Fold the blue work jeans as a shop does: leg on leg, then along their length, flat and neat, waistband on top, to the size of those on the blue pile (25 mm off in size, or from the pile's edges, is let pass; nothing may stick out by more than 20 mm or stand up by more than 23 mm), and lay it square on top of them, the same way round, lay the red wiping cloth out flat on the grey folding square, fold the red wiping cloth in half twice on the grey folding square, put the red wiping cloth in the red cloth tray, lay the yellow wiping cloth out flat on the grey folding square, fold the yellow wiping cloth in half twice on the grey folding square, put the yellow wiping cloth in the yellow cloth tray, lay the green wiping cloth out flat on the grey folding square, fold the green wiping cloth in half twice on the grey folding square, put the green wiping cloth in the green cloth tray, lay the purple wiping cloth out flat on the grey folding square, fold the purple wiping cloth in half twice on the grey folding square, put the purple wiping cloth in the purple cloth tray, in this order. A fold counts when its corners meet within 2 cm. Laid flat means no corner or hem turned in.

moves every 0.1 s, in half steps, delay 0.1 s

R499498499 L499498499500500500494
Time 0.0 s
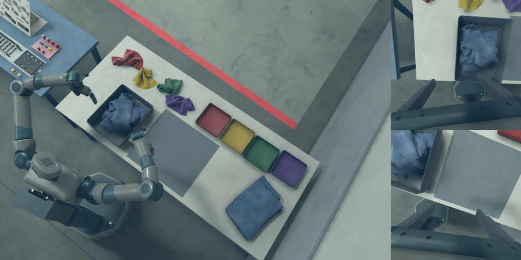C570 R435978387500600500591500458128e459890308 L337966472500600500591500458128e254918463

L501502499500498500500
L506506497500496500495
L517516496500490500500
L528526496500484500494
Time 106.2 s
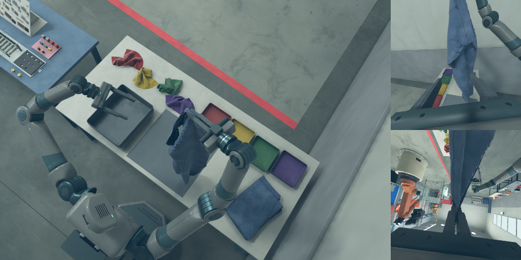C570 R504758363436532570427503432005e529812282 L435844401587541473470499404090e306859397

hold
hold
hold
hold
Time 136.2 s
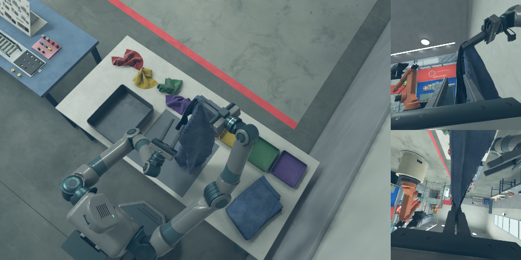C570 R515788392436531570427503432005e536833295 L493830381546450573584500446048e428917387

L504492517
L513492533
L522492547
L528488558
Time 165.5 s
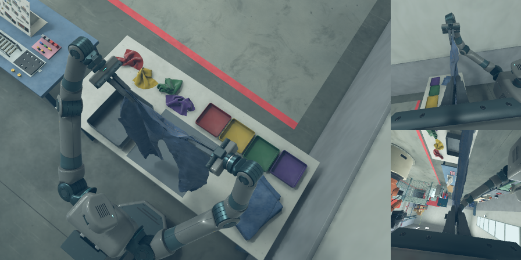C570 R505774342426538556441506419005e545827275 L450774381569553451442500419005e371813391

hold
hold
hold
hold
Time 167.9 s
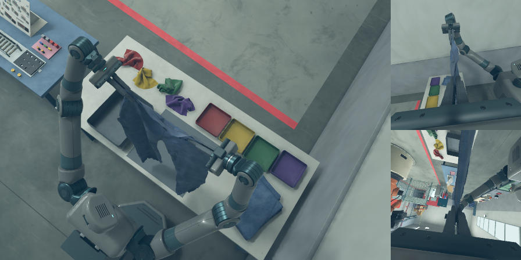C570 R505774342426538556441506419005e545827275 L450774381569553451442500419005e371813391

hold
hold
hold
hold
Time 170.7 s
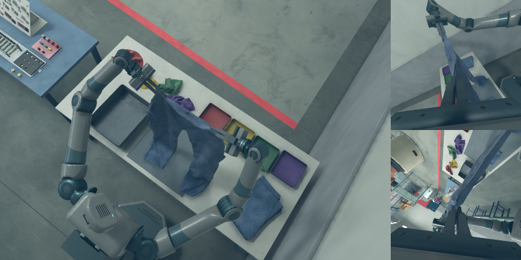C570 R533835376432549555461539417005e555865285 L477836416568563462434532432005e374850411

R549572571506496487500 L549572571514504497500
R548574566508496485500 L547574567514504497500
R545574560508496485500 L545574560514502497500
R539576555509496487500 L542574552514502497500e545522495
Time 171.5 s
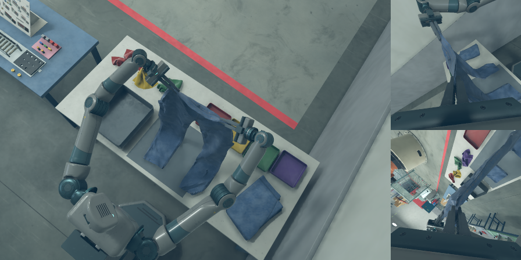C570 R547859396435553555472550418005e547865298 L492860435569565468432543440005e386859411

R501602501508496485500e520574483 L500600506517504496500
R497612494508496485500 L497612497517504496500
R495622490509494484500 L495620493517506496500
R494622489509494487500 L495618490515506495500e465578511
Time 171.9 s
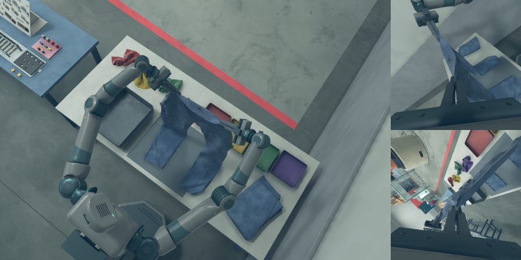C570 R549875398438555556478555420005e550876296 L493875438570566472432549446005e382869414

R494604489508494488500 L494600492511504497500
R494580492507496493500 L494578495510504498500
R494546492 L494548495
R495522493503498497500
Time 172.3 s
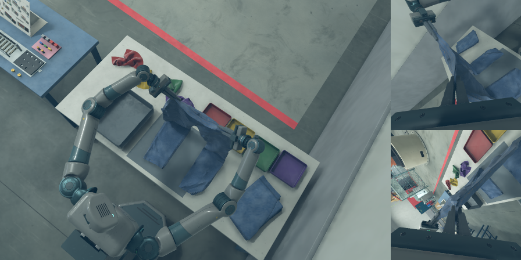C570 R548893397440557556484560422005e553891291 L493893437570567475431554451005e376880415

hold
R497500494
hold
hold
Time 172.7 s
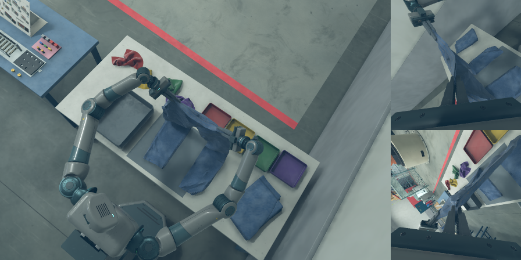C570 R548896397440557556485561422005e553893290 L493896437570567475431555452005e375882415

hold
hold
hold
hold
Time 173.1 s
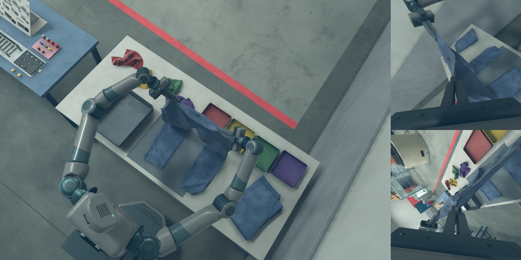C570 R548896397440557556485561422005e553893290 L493896437570567475431554452005e375882415

hold
hold
hold
hold
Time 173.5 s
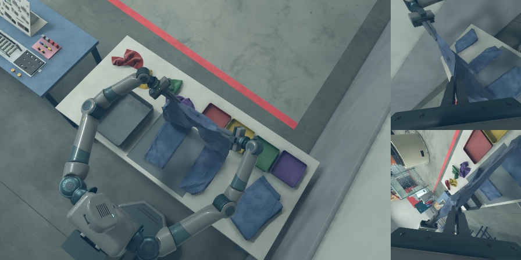C570 R548896397440557556485561422005e553893290 L493896437570567475431554452005e375882415

hold
hold
hold
hold
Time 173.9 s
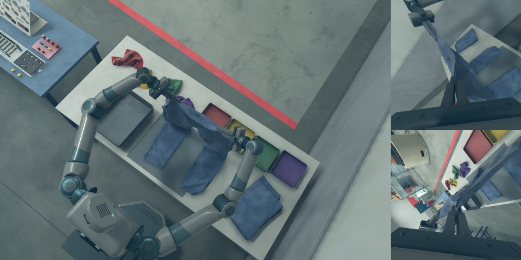C570 R548896397440557556485561422005e553893290 L493896437570567475431554452005e375882415

hold
hold
hold
hold
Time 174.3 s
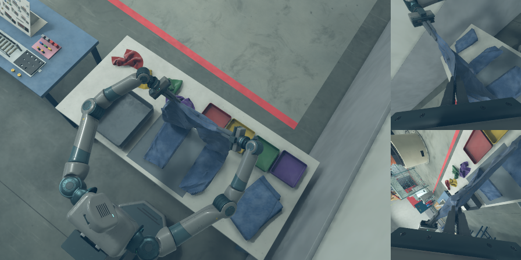C570 R548896397440557556485561422005e553893290 L493896437570567475431555452005e375882415

hold
hold
hold
hold
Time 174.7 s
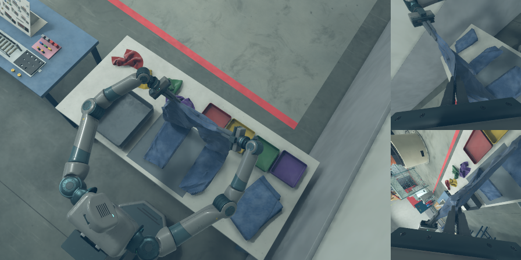C570 R548896397440557556485561422005e553893290 L493896437570567475431554452005e375882415

hold
hold
hold
hold
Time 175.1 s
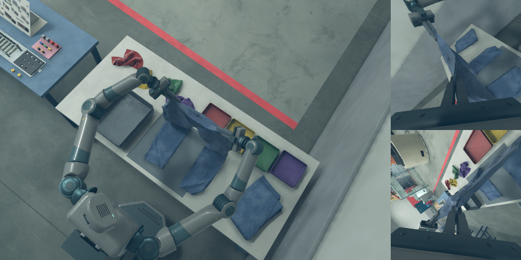C570 R548896397440557556485561422005e553893290 L493896437570567475431554452005e375882415

hold
hold
hold
hold
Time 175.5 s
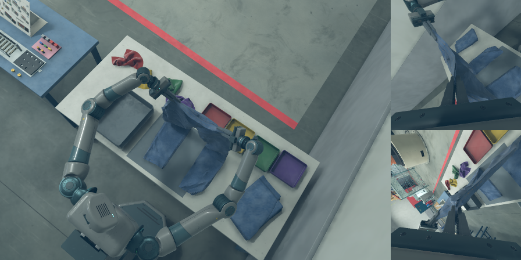C570 R548896397440557556485561422005e553893290 L493896437570567475431554452005e375882415

hold
hold
hold
hold
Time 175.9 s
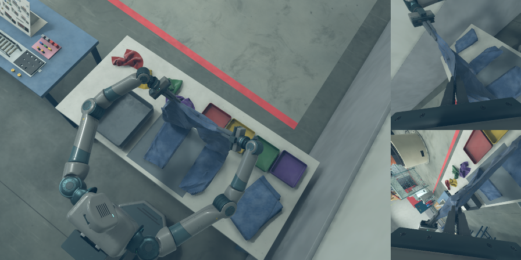C570 R548896397440557556485561422005e553893290 L493896437570567475431554452005e375882415

hold
hold
hold
hold
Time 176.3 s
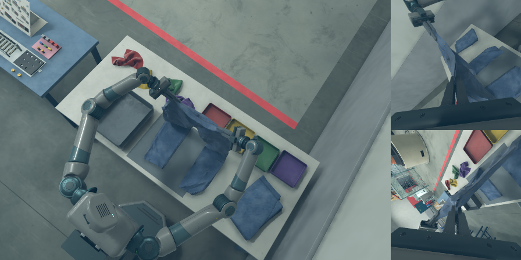C570 R548896397440557556485561422005e553893290 L493896437570567475431554452005e375882415

hold
hold
hold
hold
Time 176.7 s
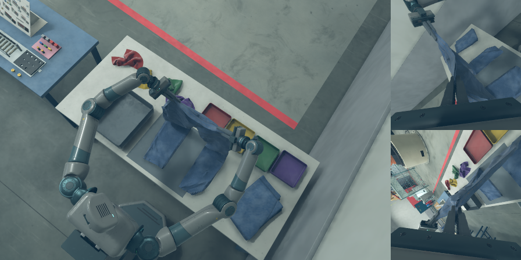C570 R548896397440557556485561422005e553893290 L493896437570567475431554452005e375882415

hold
hold
hold
hold
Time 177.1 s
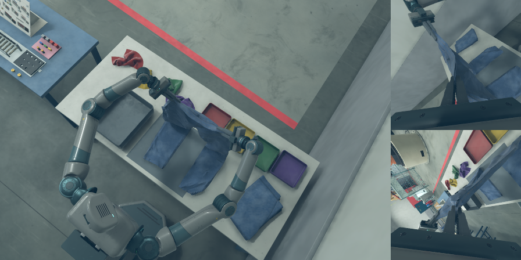C570 R548896397440557556485561422005e553893290 L493896437570567475431554452005e375882415

hold
hold
R498508496 L497508497
R498524496500500497500 L496524496501500499500
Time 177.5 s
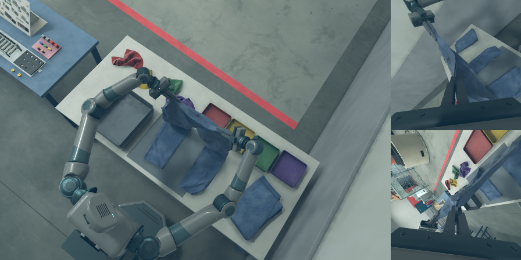C570 R548896397440557556485561422005e553893290 L493896437570567475431554452005e375882415

R498550496501500496500 L494552497503500500500
R497576494 L494576497504500498500
R497598492504498496500e499558480 L493600499504502498500e486556498
R497614489504498496500 L494614497507502498500
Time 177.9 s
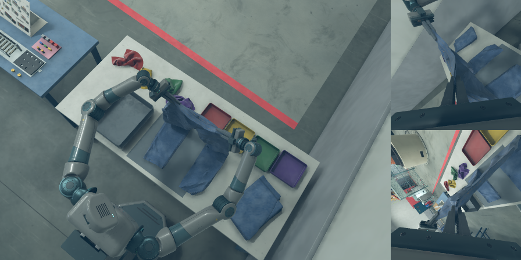C570 R548904397441558556486562422005e553897288 L492904437570567476431555453005e373886416

R497620489505498494500 L493622496507502498500
R495620487504498493500 L493624493507502498500
R497610489504498493500 L493612493507502498500
R495600487504496493500 L491598489507502498500
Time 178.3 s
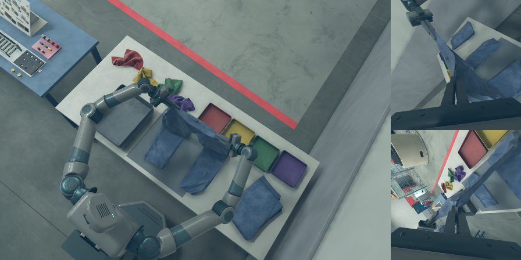C570 R548923396442558557489564424005e553909283 L492924437571567478431558456005e369896415

R492588482504496493500 L487586485507502498500e483544492
R489580474504496493500 L481578477507502498500
R481574464504496493500 L473572467510504498500
R474570457504498493500 L466568458510504498500
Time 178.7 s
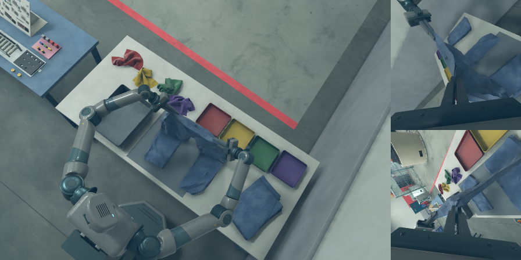C570 R547938393443559557493566425005e552917279 L490938435571567479431560458005e366904414

R468566449505496491500 L461568451510504498500
R462564444505496491500e501550433 L456566444510504498500
R455562437507496490500 L455566437510504498500
R450562433505496491500 L452564431510504498500
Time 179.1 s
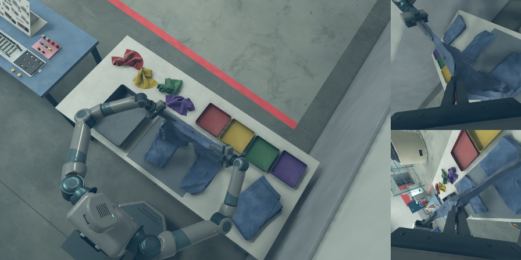C570 R542948386445560558497568426005e552926270 L484949427571568481431563463005e357910412

R447562427508496491500 L447564427511504497500
R446562423507494493500 L444562425511504497500e433524482
R444560419507494490500 L441562422511504497500
R444558419507494490500 L441560422510504498500
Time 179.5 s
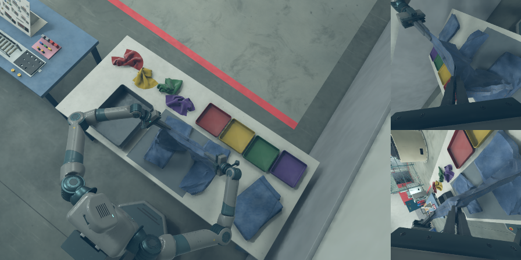C570 R534959375447561559502570429005e552934256 L477959417572568484431566468005e346915409

R445558418507494490500 L444558422510504498500
R448560420505496491500 L447556422510504498500
R451562420505496491500 L448558423510504498500
R453562424505496491500 L448560426510504498500
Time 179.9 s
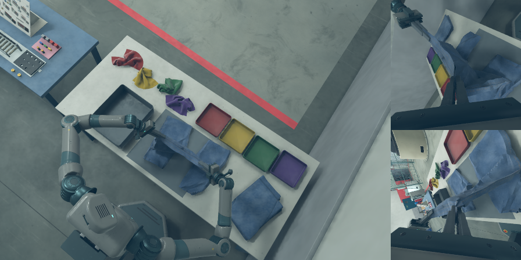C570 R526968363449562559508572431005e551939241 L468969405572568487432568473005e336918406

R453564427505494491500e484516426 L450562430510504498500
R453566433505494491500 L452564434511504497500
R455566434505494491500 L453564438508504497500
R455566437505496491500 L453566438508504497500
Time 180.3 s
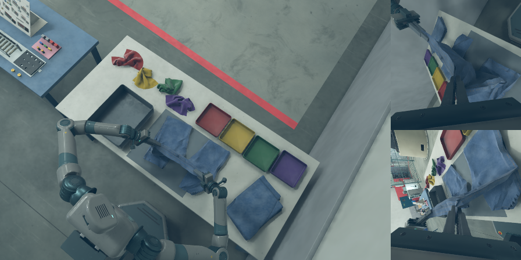C570 R519978353450562560513574434005e548942229 L461979395573567489432570478005e328923402

R456566435505496491500 L455566440508504497500
R457566437505496491500 L455568440510504498500
R457566437505496491500 L455568440510504498500
R459566438505496491500 L452568440510504498500
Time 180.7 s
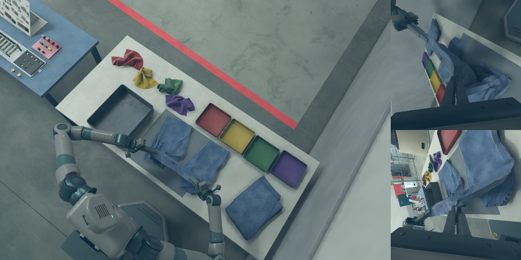C570 R512989343452563561518575436005e545944218 L454990386574567491433572483005e321928396

R458566440505496491500 L455568440510504498500
R458568440505496491500 L455568440510504498500
R458568440505496491500 L458568440510502498500
R460568440505496491500 L459568441510502498500
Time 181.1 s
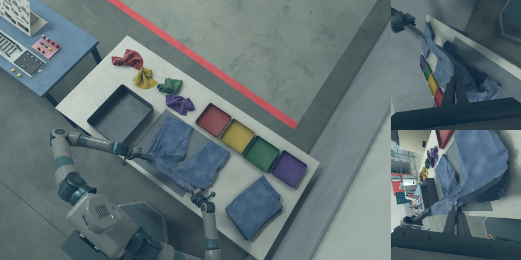C570 R505999334453563562523576439005e541946209 L447999377575566492433574488005e316933390

R461568442505496491500 L460568440510502498500
R461570445504496493500 L461570442510502498500
R462572447504498493500 L459572444510504498500
R464576445504498493500 L461574448
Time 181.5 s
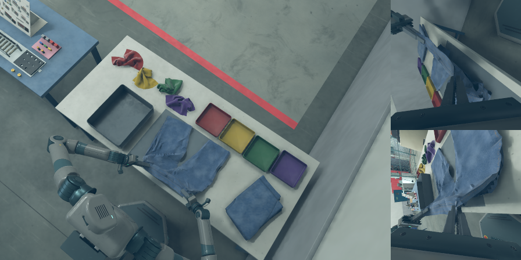C570 R499999325454564562527576442005e536948202 L441999368575566495434575493005e311940382

R465582444505498491500 L459580449508502497500
R466590445505496491500 L461588448508502497500
R466598445505496491500 L461596445510502498500
R468600449505496491500 L462596449510504498500
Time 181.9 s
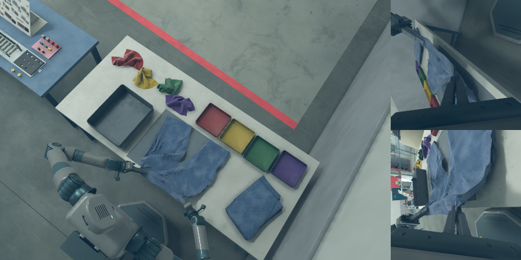C570 R494999317456564563531577444005e531950196 L435999360576565496435576497005e307947373

R473588456504498493500 L467584456508502500500
R479570467503498494500 L473568467506502500500
R488544478 L483542480
hold
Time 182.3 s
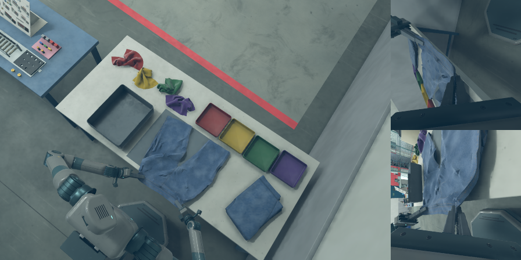C570 R490999311457564564535577447005e526954194 L431999353577564498436577501005e305954363

hold
L497502497501500501500
hold
hold
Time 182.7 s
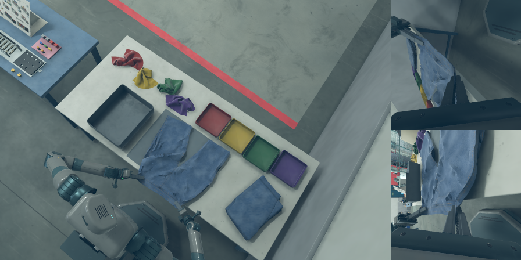C570 R489999310457564564535577447005e524955193 L430999353576564498436576501005e305955361

hold
R499502499501500499508
R500504497501500499521
R500506497
R500506497500500500513
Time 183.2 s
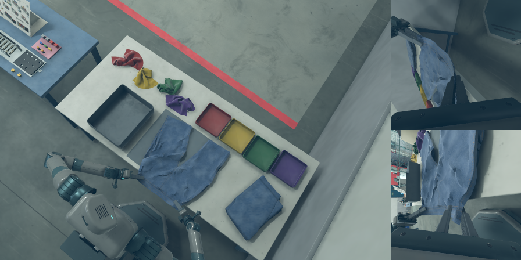C570 R489999310457564564535577447026e524955193 L430999353576565498435576501005e305955361

R501506496e506498503
R503504494
R507496490
R509486481
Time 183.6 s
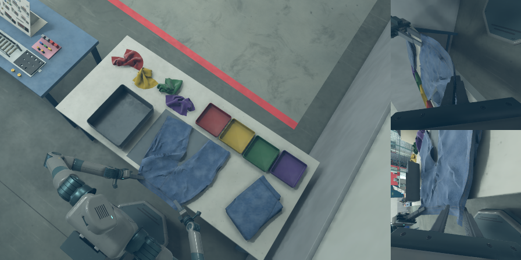C570 R490999310457564564535577447039e525955194 L430999353576565498435576501005e305955361

R518474468
R526464456
R534456447
R536454446
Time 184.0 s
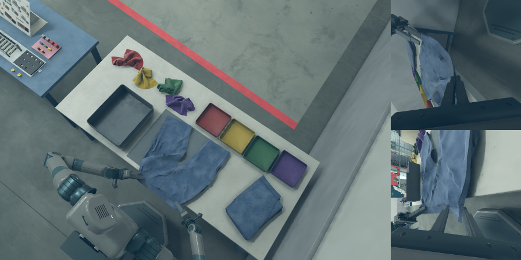C570 R492999306458564564535577447039e527951190 L430999353576565498435576501005e305955361

R537462450
R535472456501500499503
R535484464501500496500
R534492469501498493500
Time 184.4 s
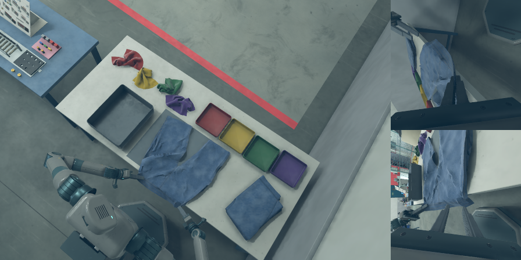C570 R498999298458564564535577447042e531942184 L430999353576565498435576501005e305955361

R533496473504494490500
R536498473505492486500
R536500473508490480500
R539500476507488474504
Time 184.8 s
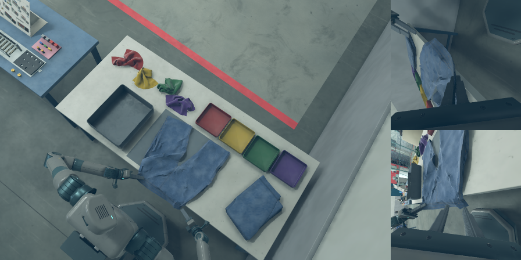C570 R503999293459565564540576449042e532938181 L430999353576565498435576501005e305955361

R539500476509486470500
R536500476508486467500
R536500476511484464500 L497498500
R537500474512482463503
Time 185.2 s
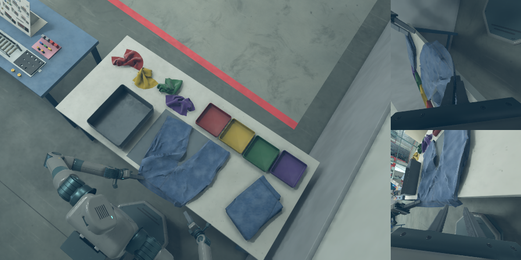C570 R510999290465568564554571455046e533934179 L430999353576565498435576501005e305955361

R537500474512480460500
R536498476514480458500
R534498477514480455500
R534498477514480455500
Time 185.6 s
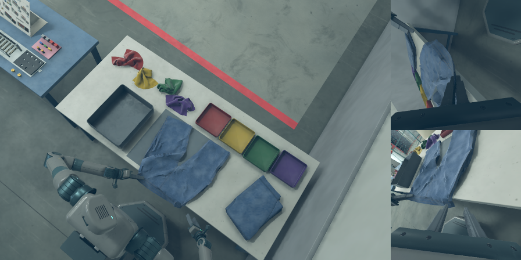C570 R516999286473570566572560466049e534930177 L430999353576565498435576501005e304955361

R533498479514480455500
R532498477514480455504
R530498482514480455500
R527498482514480455500
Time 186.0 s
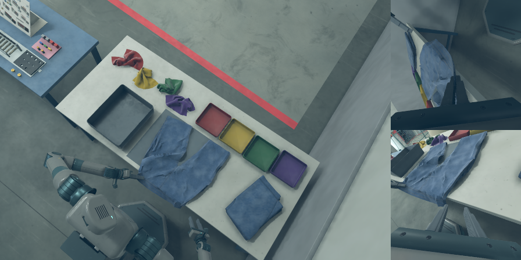C570 R521999283482571568588543478054e534926174 L430999353576565498435576501005e304955361

R528496485514480458500
R528496485512480460503
R526496486511482461500
R522498488511484464500
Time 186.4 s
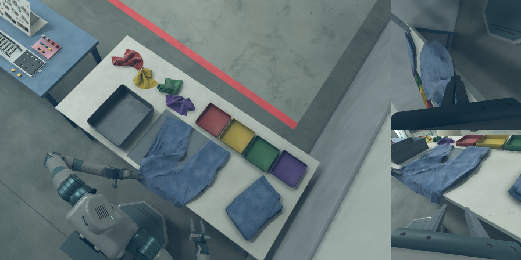C570 R526999280491569572597523491056e532926171 L430999353576565498435576501005e304955361

R519498488510486468500
R516496488510488471500
R512496492507490474500
R510498492506490478504
